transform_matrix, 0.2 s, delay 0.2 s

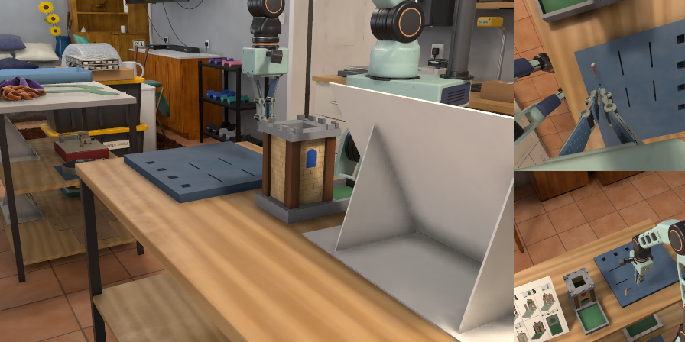R 413 -132 938, 1 2 -100, 96 -29 0, 4. Base. Camera 1335 655 1183, -72 -63 -29, -66 75 1
matrix: 0.286 0.958 0.009 0.413 0.958 -0.286 0.018 -0.132 0.020 0.003 -1.000 0.938; gripper: 0.004
base: 0.000 0.000 0.000

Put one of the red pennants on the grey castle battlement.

matrix: 0.286 0.958 0.004 0.424 0.958 -0.286 0.020 -0.119 0.021 -0.002 -1.000 1.033; gripper: 0.000
